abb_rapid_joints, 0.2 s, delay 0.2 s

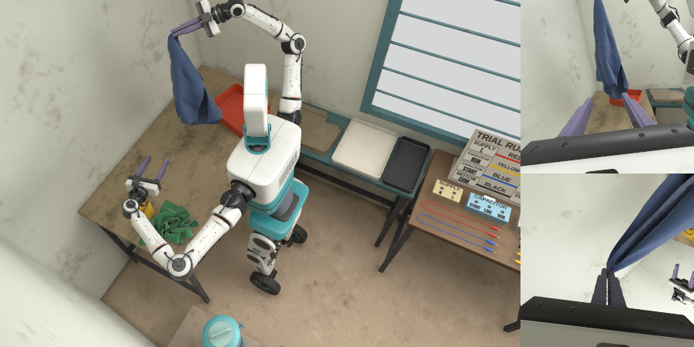R joints -18 137 66 74 140 -55 131, 510 -156 1586, 73 63 -26, -60 42 -68, 4. L joints 80 86 -72 108 -16 56 -73, 443 213 1226, 26 -95 -17, -96 -27 -1, 70. Torso joints 405. Base. Camera -423 773 2596, 28 -44 -85, -88 -48 -4
T_ROB_R: MoveAbsJ [-18.2,137.1,65.8,74.4,139.6,-54.6,131.3], vmax, fine, tool0;
T_ROB_R: g_MoveTo 4.1;
T_ROB_L: MoveAbsJ [80.0,85.8,-71.6,107.6,-16.3,55.6,-73.2], vmax, fine, tool0;
T_ROB_L: g_MoveTo 70.2;
Set_torso [405.0];
Set_base [0.0,0.0,0.0];

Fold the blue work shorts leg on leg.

T_ROB_R: MoveAbsJ [-18.1,137.0,65.8,74.6,139.5,-54.4,131.4], vmax, fine, tool0;
T_ROB_R: g_MoveTo 0.0;
T_ROB_L: MoveAbsJ [80.0,85.9,-71.7,107.6,-16.2,55.6,-73.2], vmax, fine, tool0;
Set_base [0.0,0.1,0.0];
